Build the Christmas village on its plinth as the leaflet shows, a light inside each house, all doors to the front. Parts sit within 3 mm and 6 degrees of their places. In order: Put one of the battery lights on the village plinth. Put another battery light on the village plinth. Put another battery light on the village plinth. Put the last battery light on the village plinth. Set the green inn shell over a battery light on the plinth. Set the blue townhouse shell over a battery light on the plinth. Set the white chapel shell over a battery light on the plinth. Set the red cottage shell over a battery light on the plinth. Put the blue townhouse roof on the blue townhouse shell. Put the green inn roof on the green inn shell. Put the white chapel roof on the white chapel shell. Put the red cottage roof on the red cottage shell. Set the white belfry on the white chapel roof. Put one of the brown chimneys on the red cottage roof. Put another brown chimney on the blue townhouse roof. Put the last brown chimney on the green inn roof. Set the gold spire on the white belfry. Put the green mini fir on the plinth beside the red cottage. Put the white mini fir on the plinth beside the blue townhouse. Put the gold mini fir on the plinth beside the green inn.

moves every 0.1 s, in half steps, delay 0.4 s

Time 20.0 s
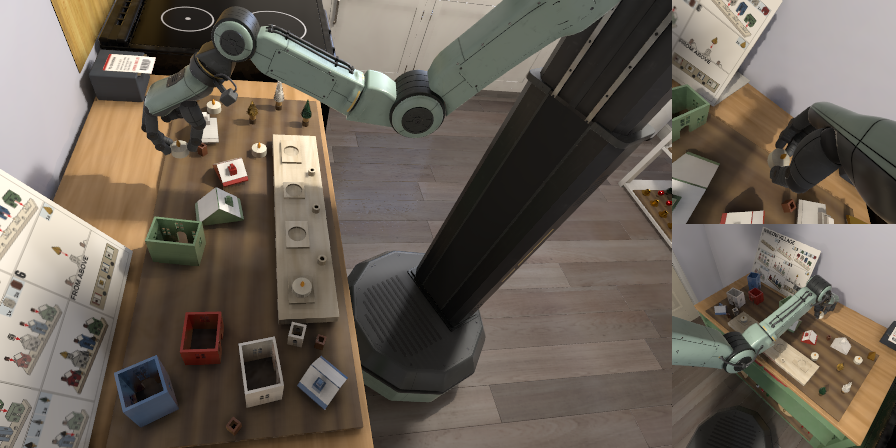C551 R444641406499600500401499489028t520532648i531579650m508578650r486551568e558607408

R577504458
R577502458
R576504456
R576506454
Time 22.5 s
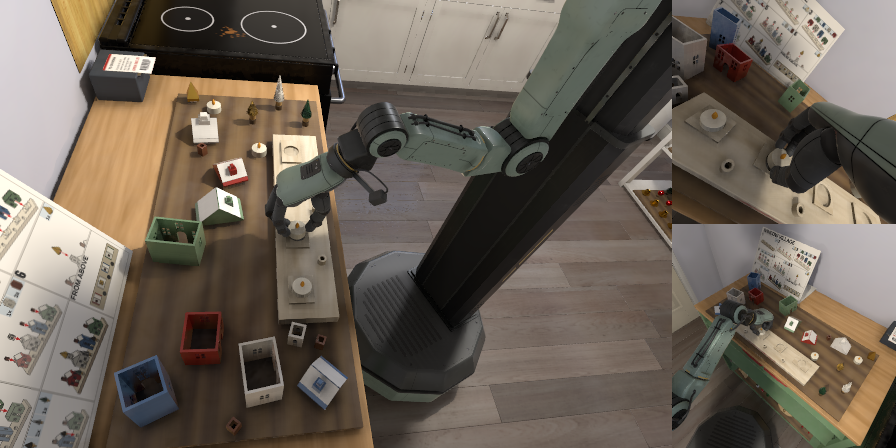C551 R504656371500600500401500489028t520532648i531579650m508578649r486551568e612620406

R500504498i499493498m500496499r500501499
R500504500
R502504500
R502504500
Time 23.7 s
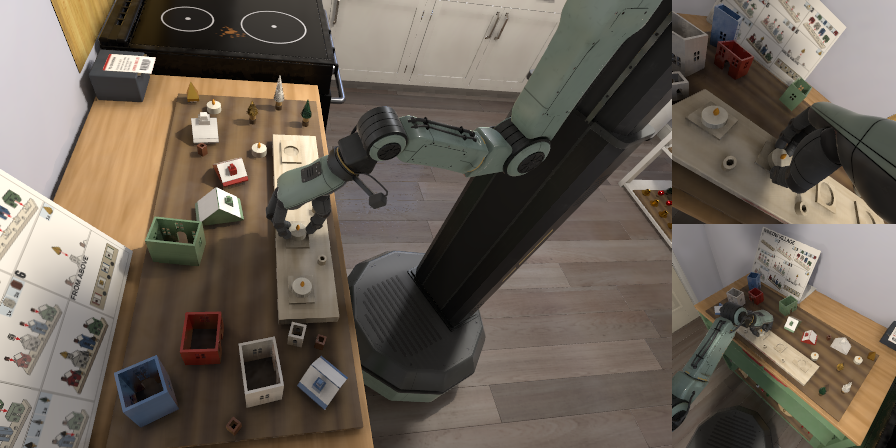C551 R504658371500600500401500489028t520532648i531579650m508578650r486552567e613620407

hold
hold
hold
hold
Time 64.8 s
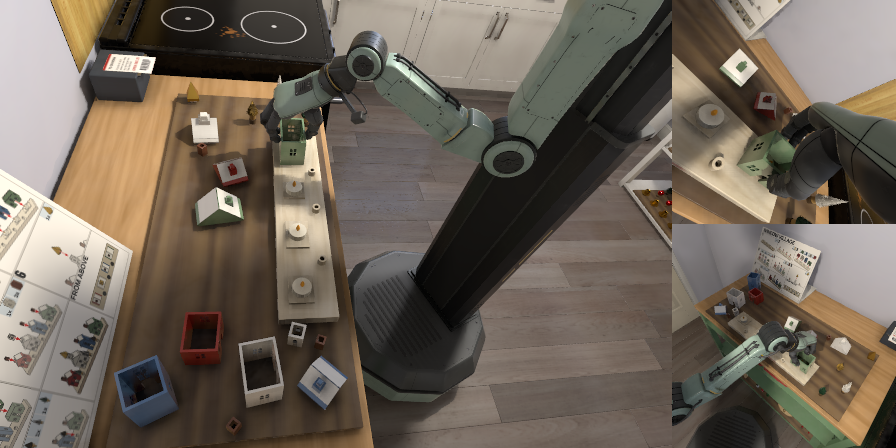C551 R497649432496596527401499489055t519517649i531591650m509591650r487552567e608620405

hold
Ri500501500m500501500
Rt500499500i500501500m500501500
Rt500498500i500502500m500502500
Rt500494500i500506500m500506500r500499502
Rt500492500i500510500m500510500r500498506
Rt500493500i500510500m500510500r500499507
Rt500497500r500499507
Rr500499506
Rt501500500r500499505
R500496500r500499503
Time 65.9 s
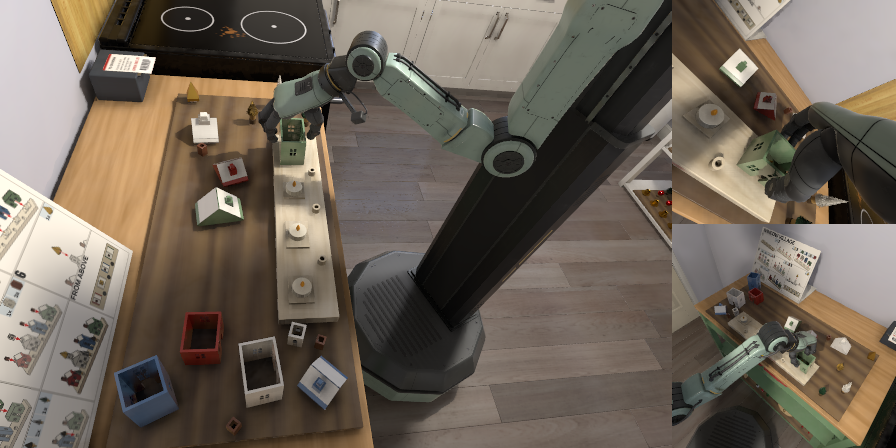C551 R497649432496596527401499489072t519509649i531600650m509601650r487550572e608620405

R500488500
R502474498
R503462497
R498450498
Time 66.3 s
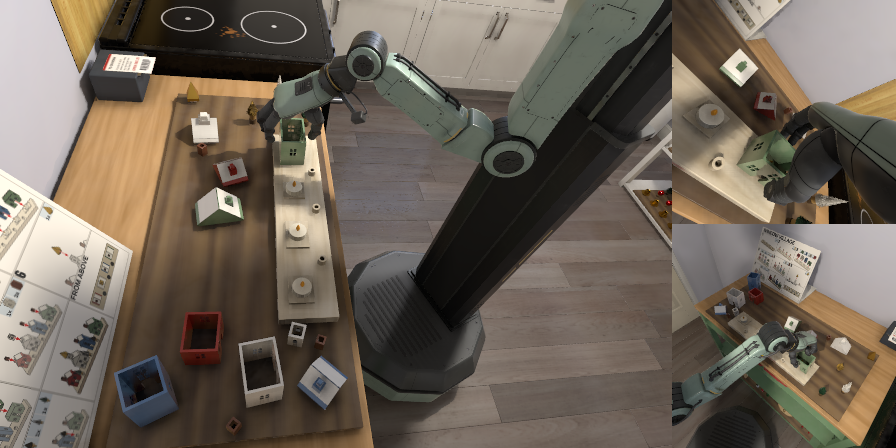C551 R497648432496596527401499489076t519508649i531603650m509603650r487549579e607620405

R495440497500498500500
R491438477502490500500
R484442451502480500500
R479462430502474500500
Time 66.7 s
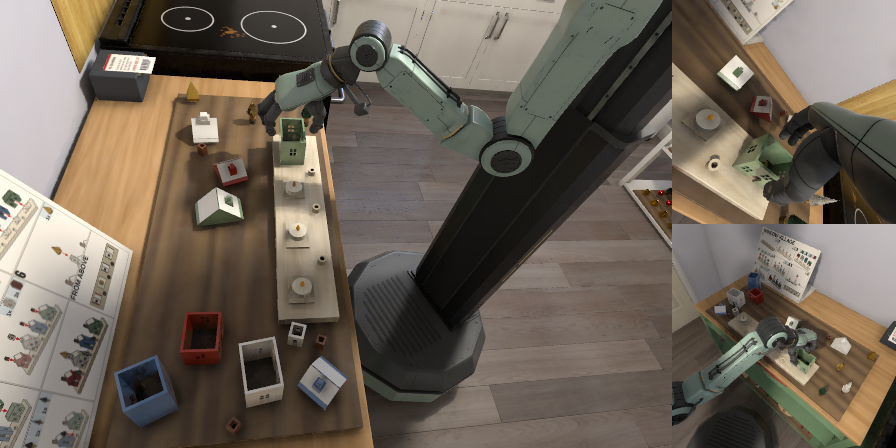C551 R497640432496596527401499489076t520508649i531603650m509603650r487548579e605620406

R475486419502468502500
R474498414502466502500
R476498415499464504500
R476498415499464504500
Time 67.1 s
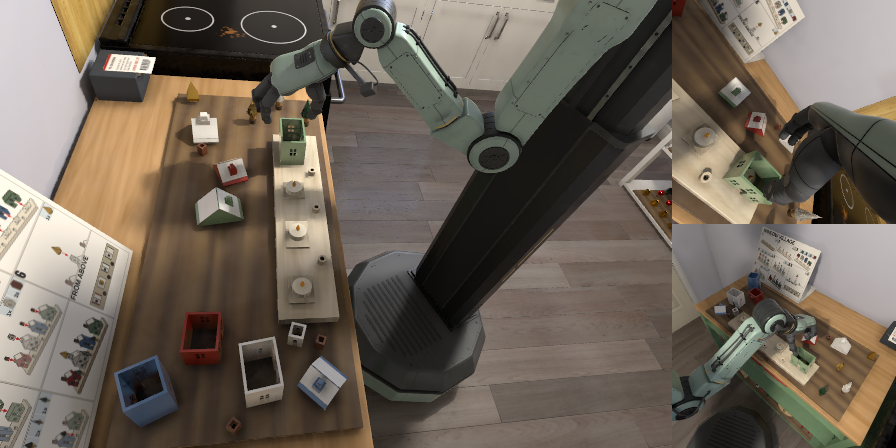C551 R494629422491596528403498476076t520508649i531603650m509603650r487548579e598620407

R478502415501466504500
R476502415501466504500
R475500412499464504500
R473502412499464504500
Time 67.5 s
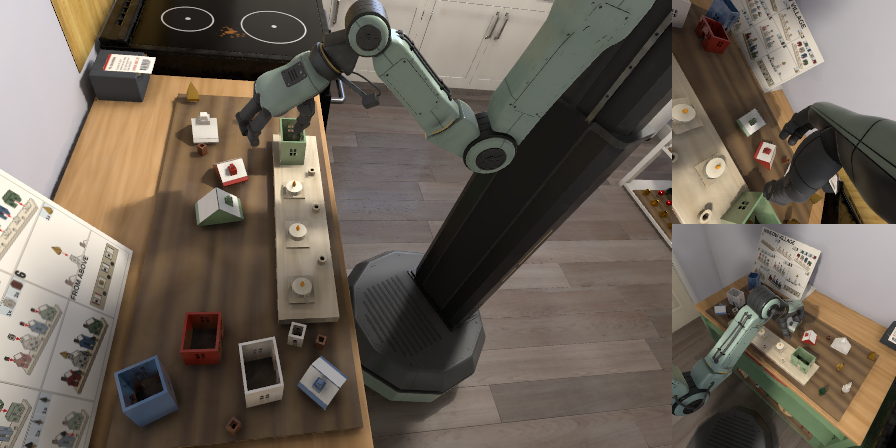C551 R488628403482595526413497451076t520508649i531603650m509603650r487548579e595619405

R472502414499464504500
R474500414499464504500
R476496415499464504500
R478498415501466504500
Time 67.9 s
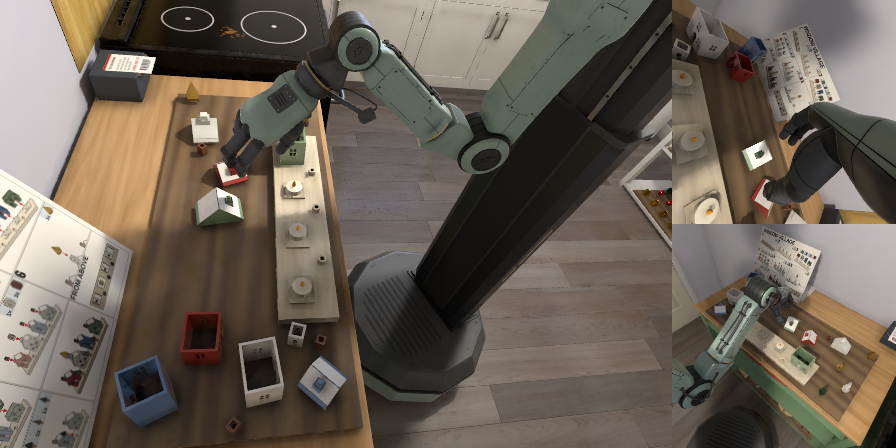C551 R482628383473594521429496430076t520508649i531603650m509603650r487548579e589618403

R477500413501466504500
R475502412499464504500
R476504415499464504500
R476504417499464504500
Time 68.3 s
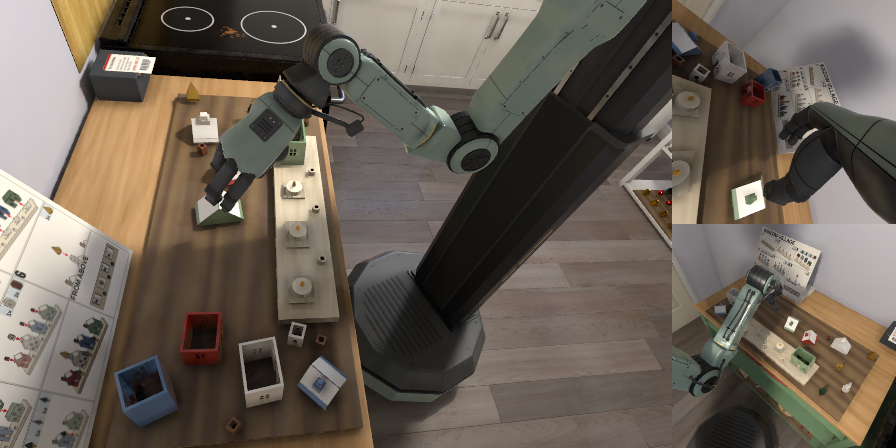C551 R477628364466593515450496413076t520508649i531603650m509603650r487548579e581616399

R474504418499464504500
R472504418501466504500
R472504416501466504500
R472500416499464504500
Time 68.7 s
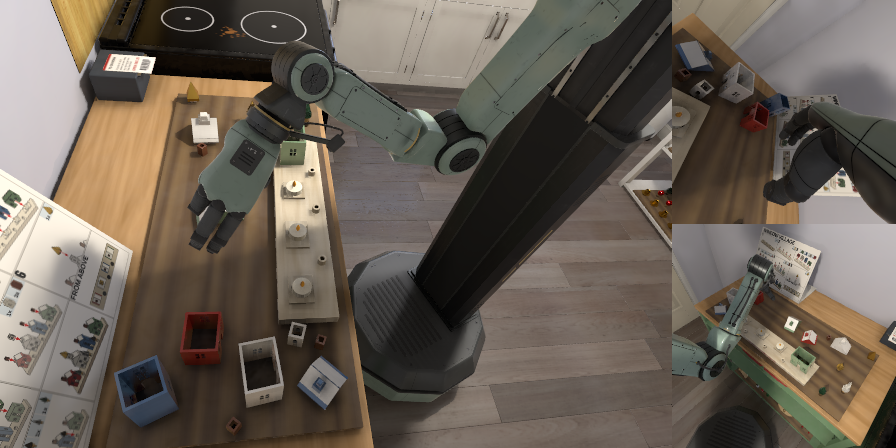C551 R471628344461592505476495403076t520508649i531603650m509603650r487548579e571612394

R472496418499464504500
R472496418501466504500
R472498414501466504500
R474498416500466502500
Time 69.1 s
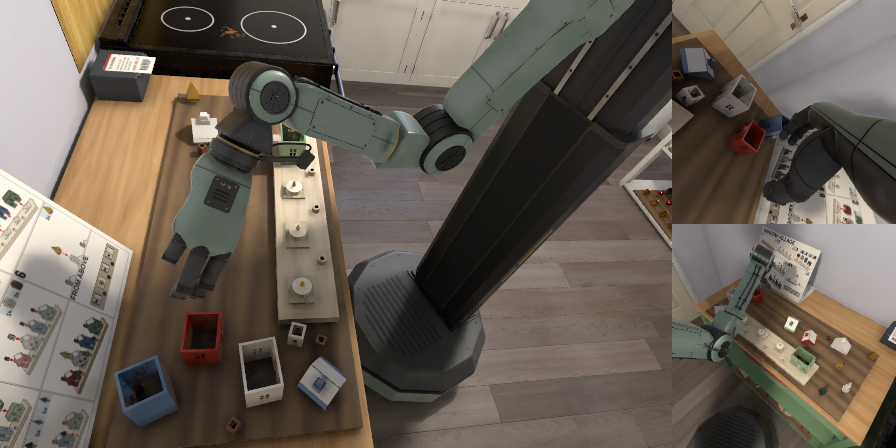C551 R465629325458591496503497400076t520508649i531603650m509603650r487548579e559605386

R476500425500468502500
R478508435499474504500
R482524451499480504500
R488538462500482502500
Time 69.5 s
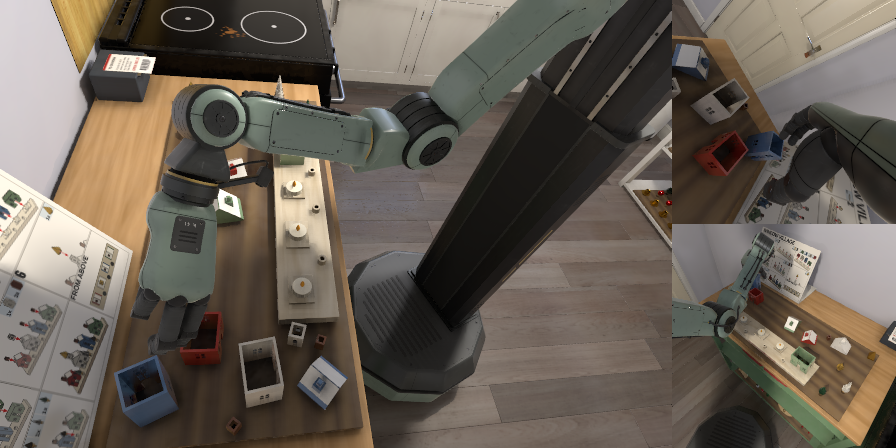C551 R459628306459590486529498404076t520508649i531603650m509603650r487548579e546594377

R490546471500486502500
R492554482
R498558491500498500500
R500552498
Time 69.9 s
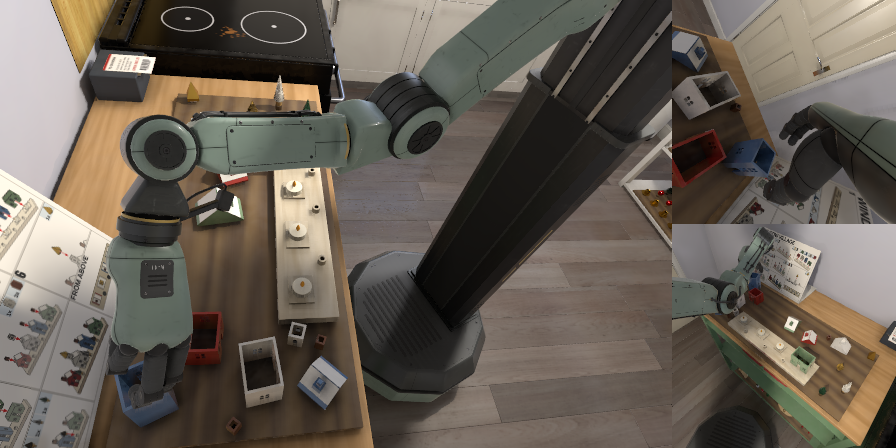C551 R456633294460589479545500411076t520508649i531603650m509603650r487548579e537582369

R500540502
R500524502
R500514500
R500508500
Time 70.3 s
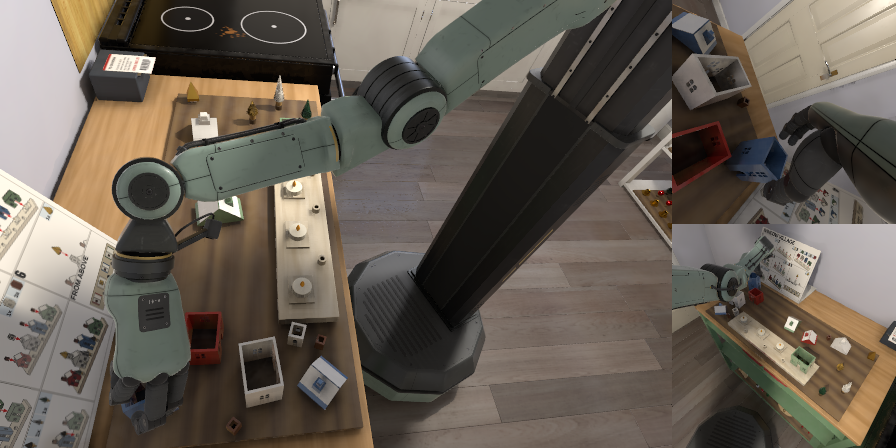C551 R455645291461589478548500412076t520508649i531603650m509603650r487548579e534576367

hold
hold
hold
Rt500504500i499497500m500497500
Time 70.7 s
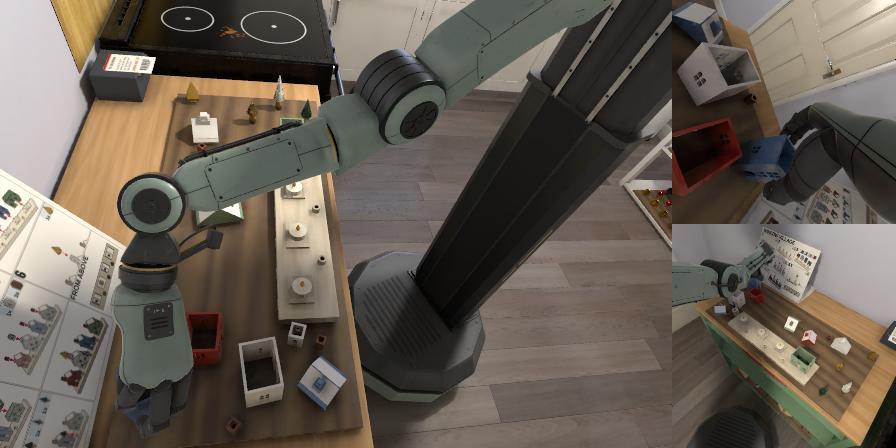C551 R455649291461589478548500412076t520508649i531603650m509603650r487548579e533574366

Rt500506500i499495500m500495500
Ri500495500
Rt500505500i500495500m500495500
Rt500504500i500495500m500495500
Rt500504500i500495500m500495500
Rt500504500i500495500m500495500
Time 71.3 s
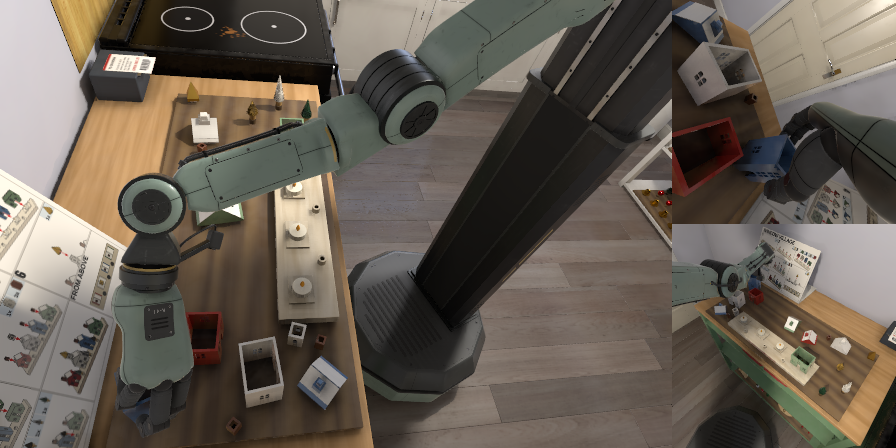C551 R455649291461589478548500412068t520512649i530599650m509600650r487548579e533575366

Rt500504500i500495500m500495500
Rt500504500i500499500m500495500
Rt500501500i500499500m500499500
Rt500505499i500497499m500499499r500500499
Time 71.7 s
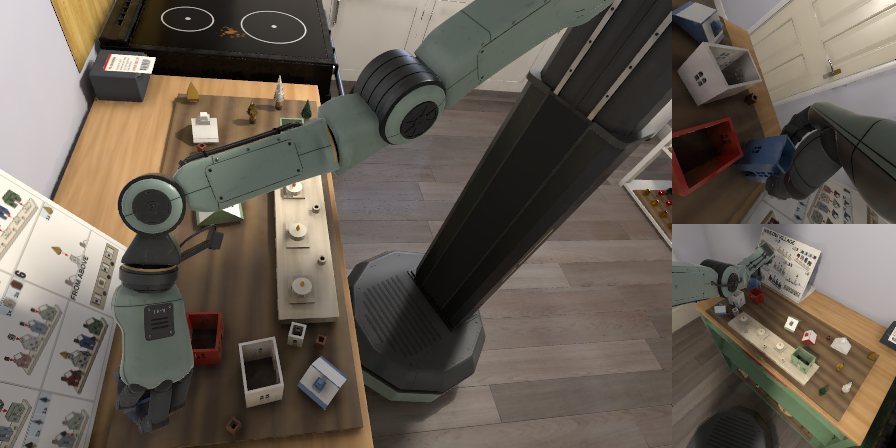C551 R455649291461589478548500412057t520517649i531593650m509594650r487548579e533575366

Rt500509499i500495499m499497499r500500496
Rt500510499m499496499
Rt500510499i499494499m500494499r500500496
Rr500500497
Rr500500497
Ri500494500r500501497
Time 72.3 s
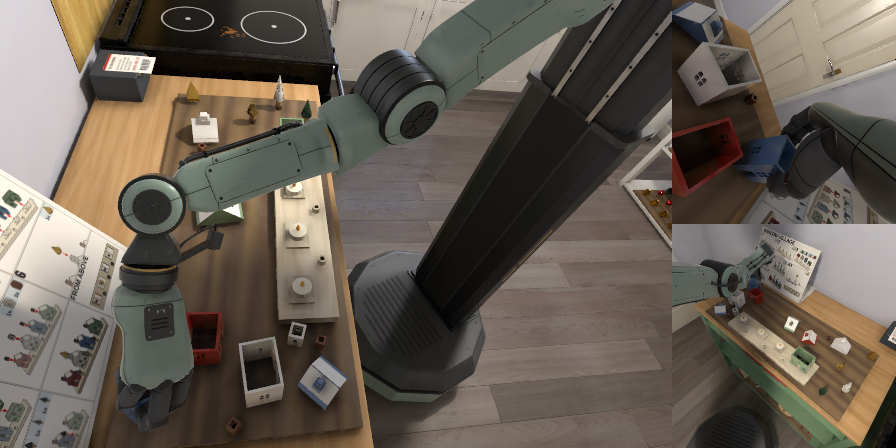C551 R455649291461589478548500412052t520520648i531591650m508591650r487548577e533575366

R500496500
R498492500r500501497
R498484500
R500474500t501510499r500501497
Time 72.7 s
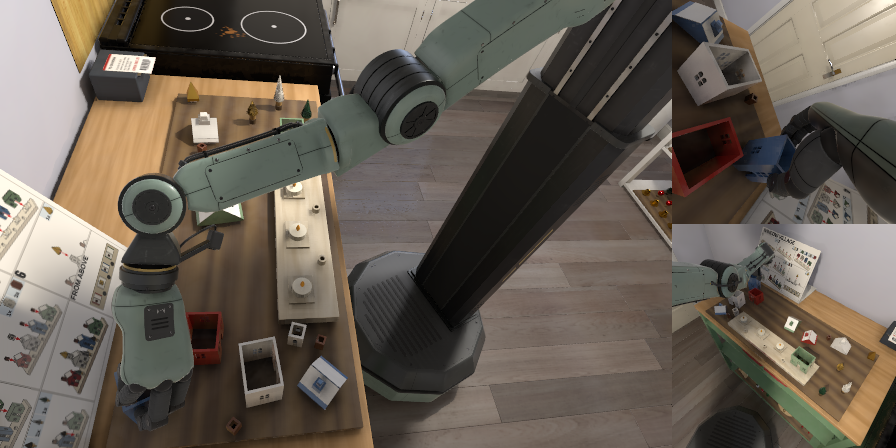C551 R455649291461589478548500412052t520520648i530591650m509591650r487548573e533575366

R502462500
R502452500
R500440500r500501499
R502430502
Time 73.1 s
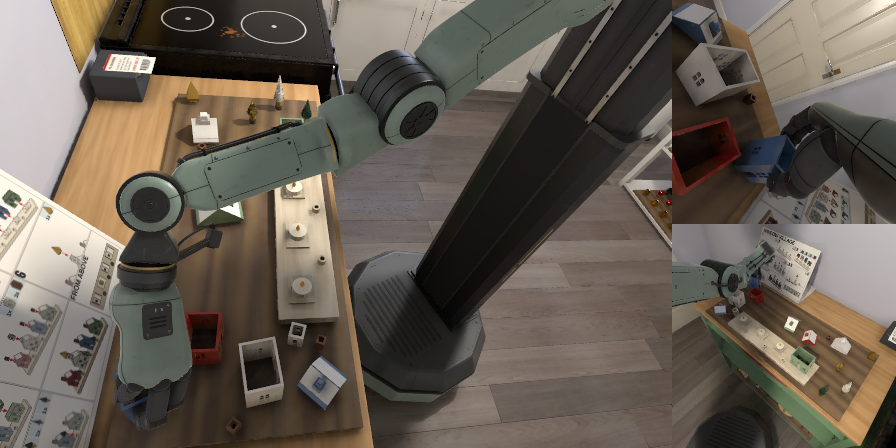C551 R455646291461589478548500412052t520520649i531590650m509591650r487550569e533576366

R505426507500502500500
R506432518500510500500
R510440529500516500500
R517464543500522500500
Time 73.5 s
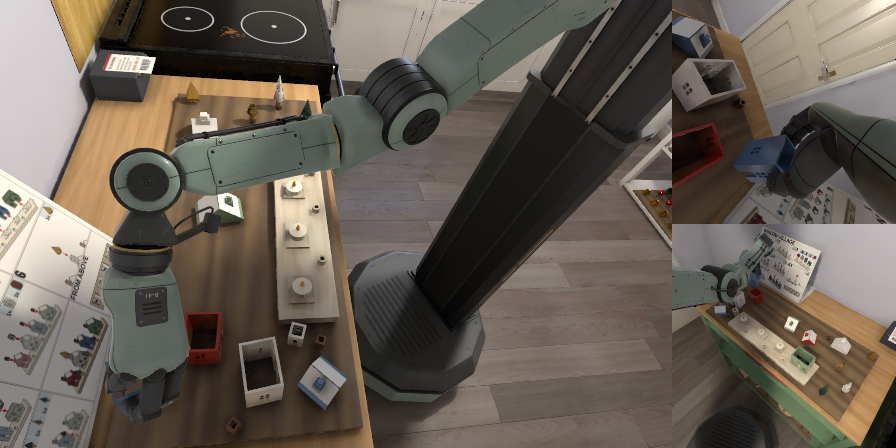C551 R455635291460589478548500412052t520520649i531590650m509590650r487551567e535579367

R524488555500528500500
R529502560500532498500
R529504560500534498500
R527504560500534500500
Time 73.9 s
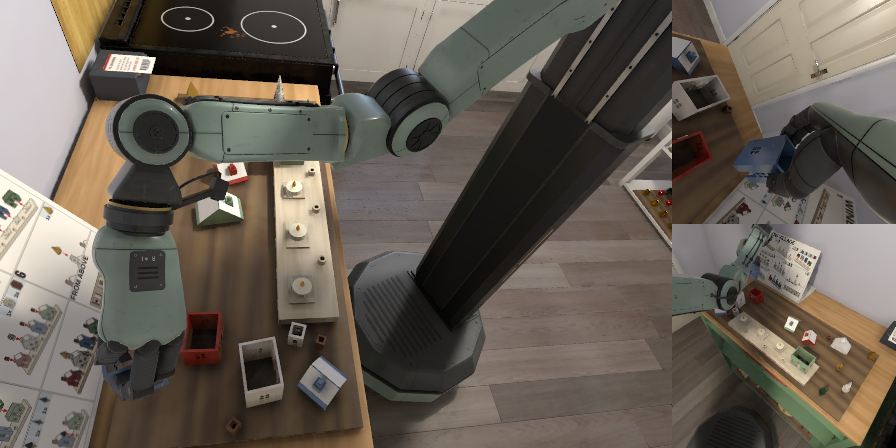C551 R457621296458589482540500408052t520520649i531590650m509590650r487551567e540586371

R527504560500534500500
R527504562502534500500
R527504562502534500500
R529502564500534500500
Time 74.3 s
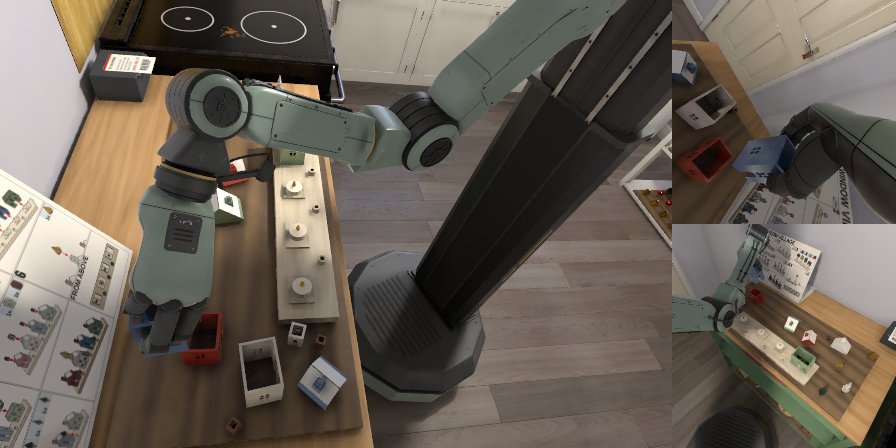C551 R463621309456589492517499401052t520520649i531590650m509590650r487551567e552599379

R530498566500534498500
R528498566502534498500
R527500563502534500500
R527502562502534500500
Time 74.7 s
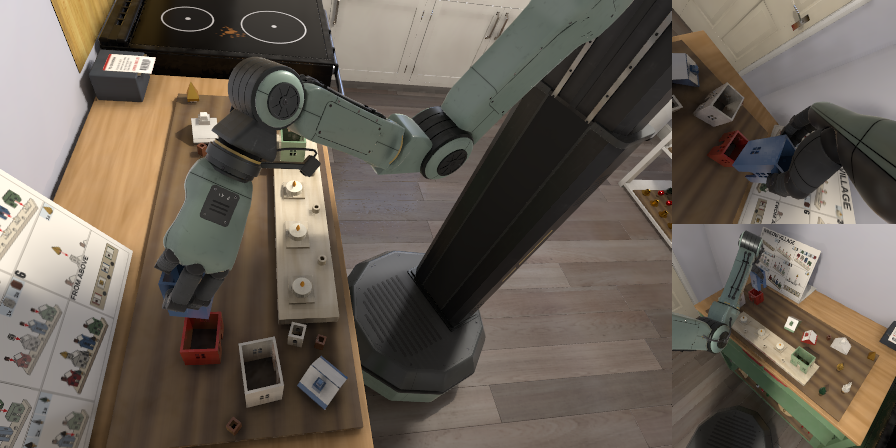C551 R469621323455589503491499400052t520520649i531590650m509590650r487551567e564608385

R525502561502534500500
R525502561502534498500
R523502561502534498500
R524504559502536500500
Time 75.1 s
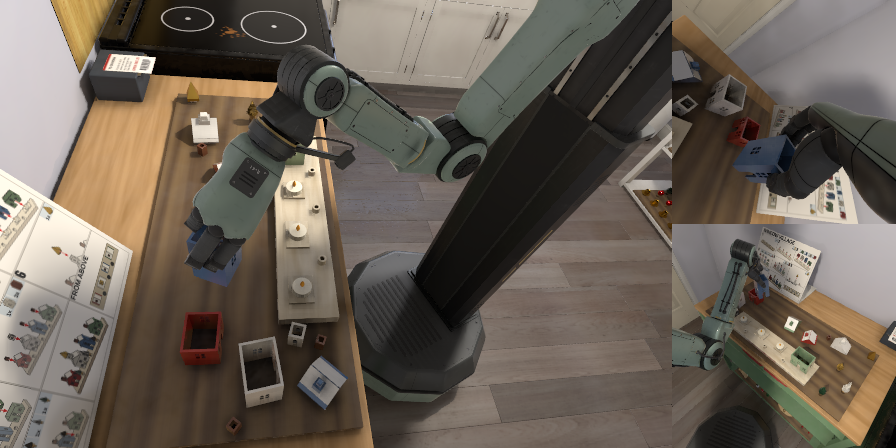C551 R475621338457589515465499406052t520520649i531590650m509590650r487551567e574613390

R526504557502536500500
R527502560502534500500
R527500563502534498500
R526500565502534498500
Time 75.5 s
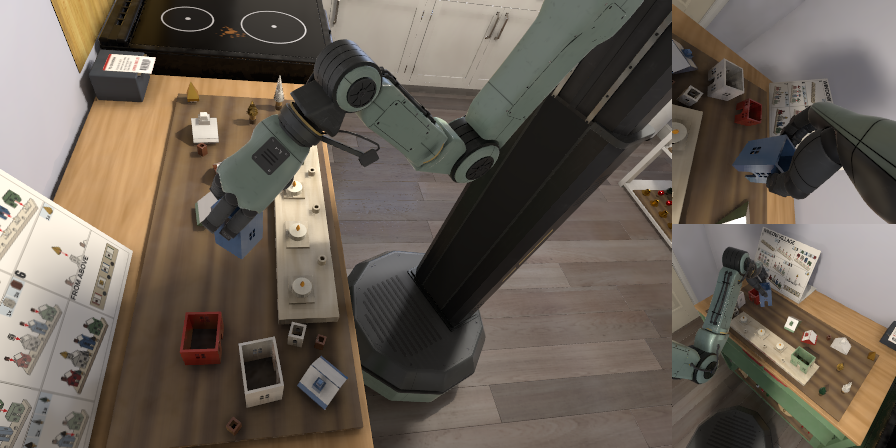C551 R481621352463589525442499418052t520520649i531590650m509590650r487551567e583616394

R526502567502534500500
R524502565502534500500
R527500563502534498500
R527500563502534498500
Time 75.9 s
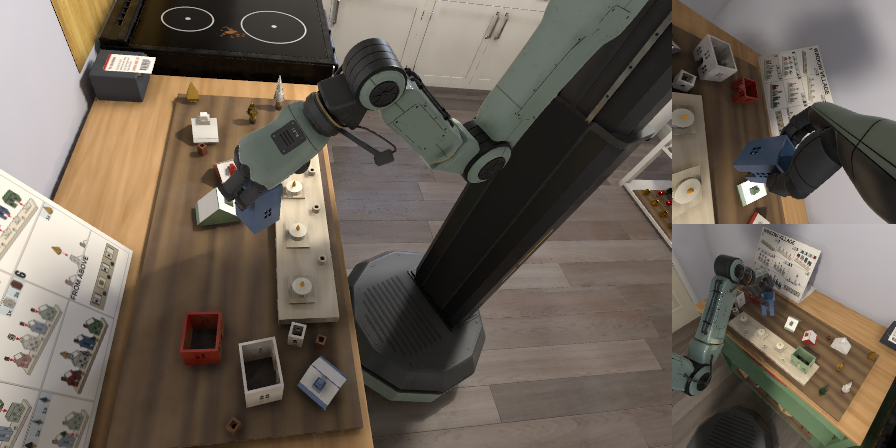C551 R487622366471589534423500437052t520520649i531590650m509590650r487551567e590618397

R525504563502534498500
R522506565502534500500
R524510565502532498500
R521526554502528498500
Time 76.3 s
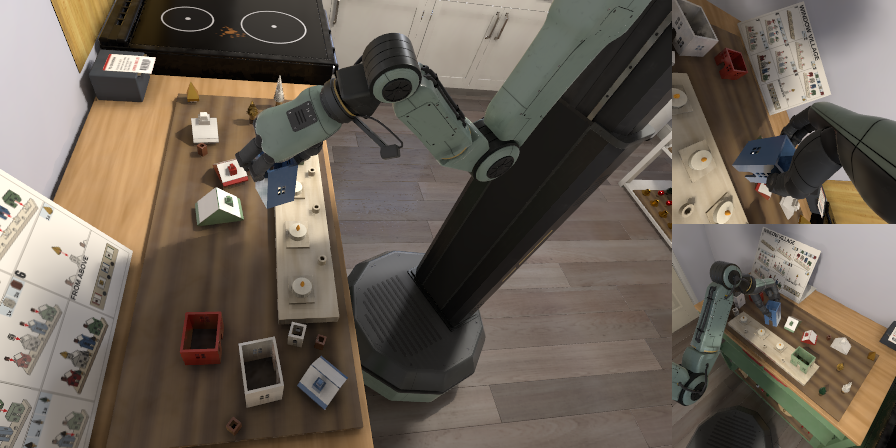C551 R494622381481589541409500458052t520520649i531590650m509590650r487551567e595619400

R514548538502520500500
R510558521502510500500
R505554507500504500500
R500544500
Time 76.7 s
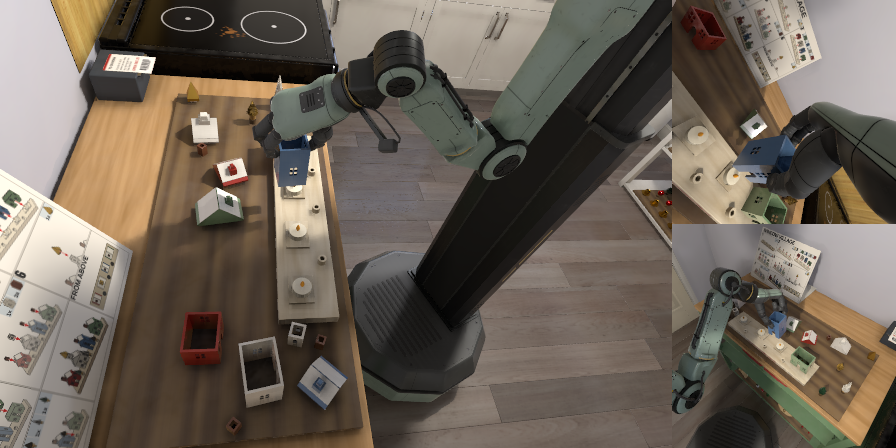C551 R499624395492589544402500482052t520520649i531590650m509590650r487551567e600620402

R500536498
R500524500
R500514502
hold
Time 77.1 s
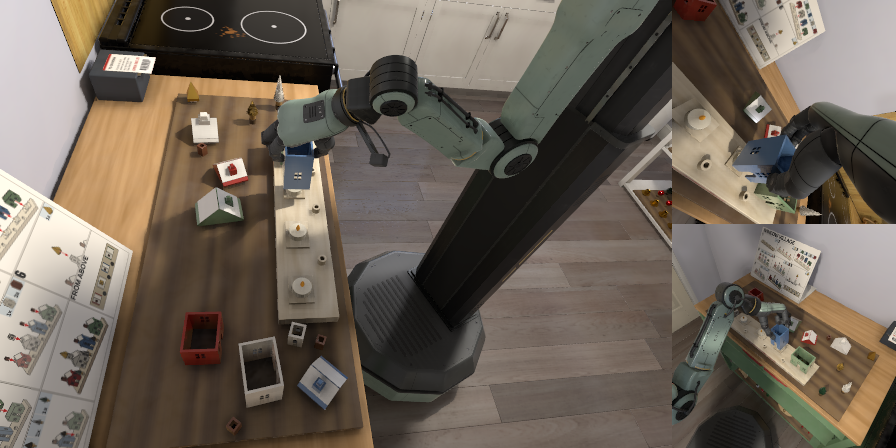C551 R501636399496589545401500490052t520520649i531590650m509590650r487551567e607620405

hold
hold
R500500500
hold
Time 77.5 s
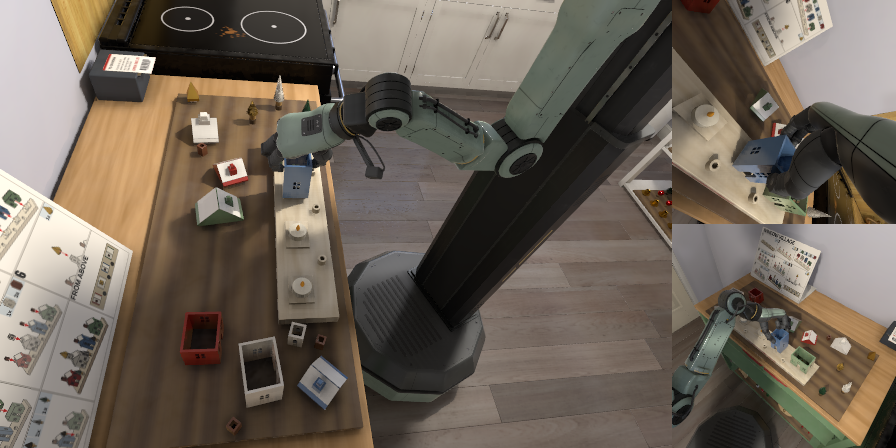C551 R501641400495589545401500490052t520520649i531590650m509590650r487551567e609620405

R498500502
R497500503
hold
R500500502498500500500
R500500502
R500500502
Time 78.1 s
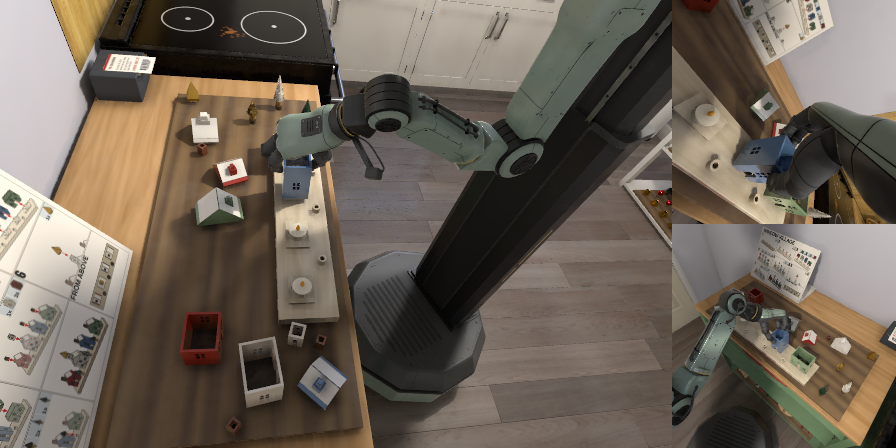C551 R501641400495589545401500490052t520520649i531590650m509590650r487551567e609620405

hold
hold
hold
hold
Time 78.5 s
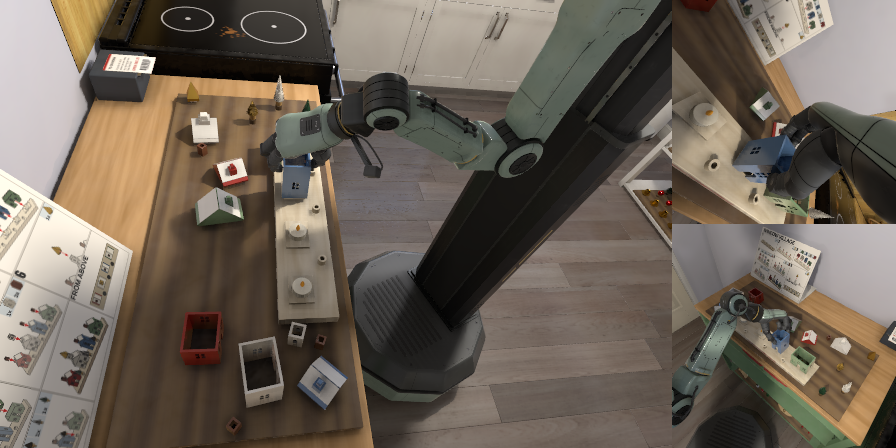C551 R500641400496590544401500490052t520520649i531590650m509590650r487551567e609620405

R502500498
R502502498
R500502498500498500500
R500502498
R500502500
R500502500
R500502500
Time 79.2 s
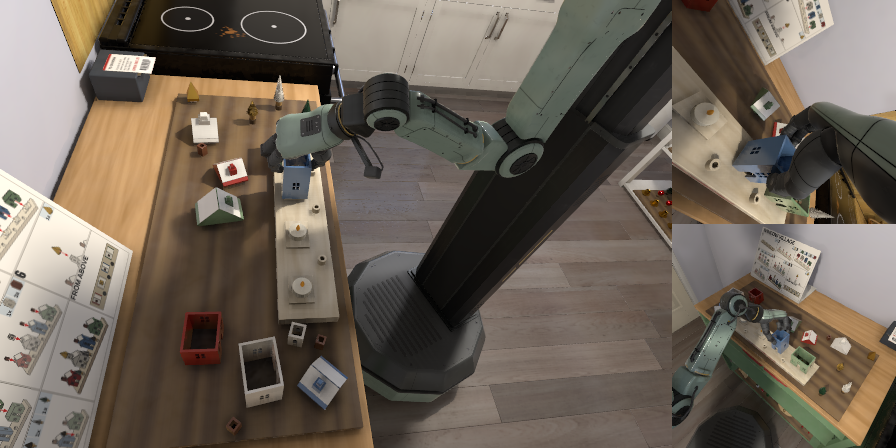C551 R501642400495590544401500489052t520520649i531590650m509590650r487551567e609620405

R500502500
R500502500
hold
R500502500
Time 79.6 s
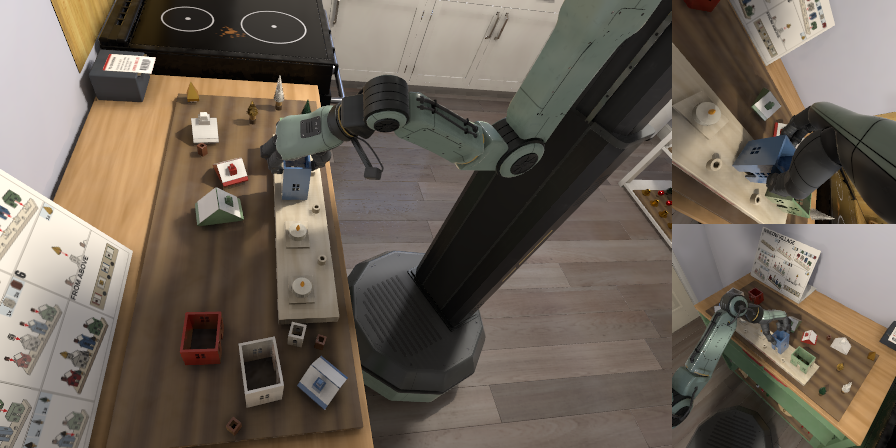C551 R501642400495590544401500489052t520520649i531590650m509590650r487551567e610620405

hold
R500502500
R498504500
R500500500
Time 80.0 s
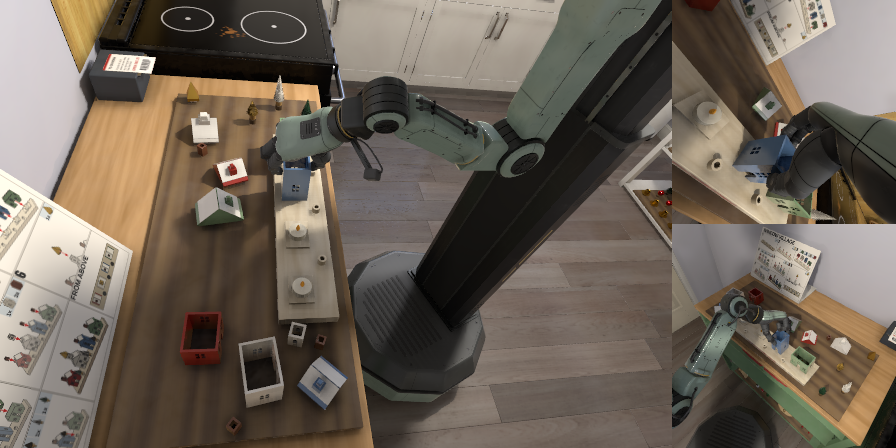C551 R501643400495590544401500489052t520520649i531590650m509590650r487551567e610620405

R500498500
hold
hold
hold
hold
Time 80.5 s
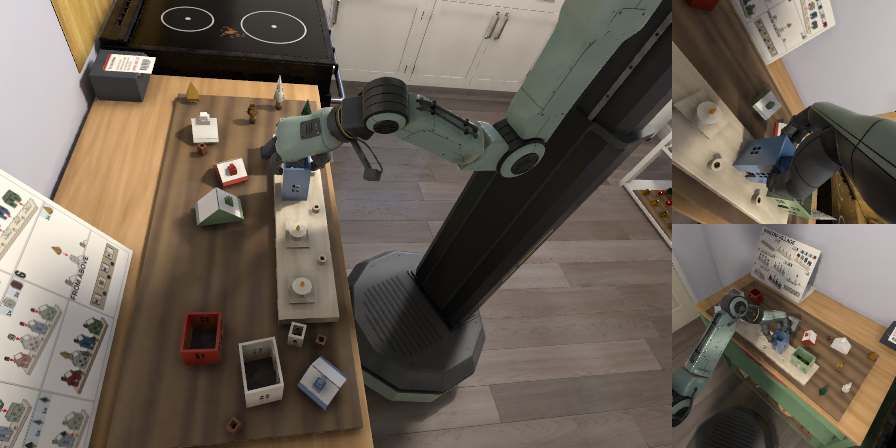C551 R501643400495590544401500489052t520519649i531590650m509590650r487551567e610620405

R500500500i499495499m500497499
Rt500504500i499498500m500498500
Rt500499500i500501500m500501500
hold
Rm500501500
Rt500499500i500501500m500501500
Rt500498500i500502500m500502500
Rt500494500i500506500m500506500r500499502
Rt500492500i500510500m500509500r500498506
Rt500492500i500510500m500509500r500499507
Rt500496500r500499507
Rr500499506
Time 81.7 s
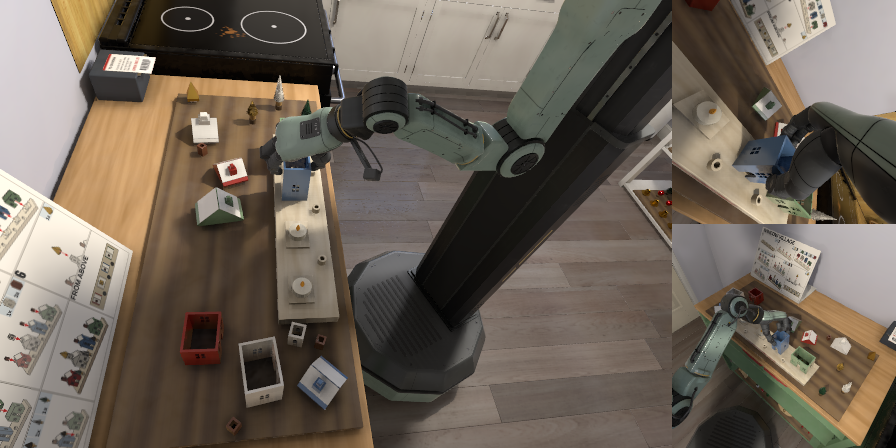C551 R501643400495590544401500489058t520516649i531593650m509593650r487551567e610620405

Rr500499505
R498496500
R500488500
R500476500
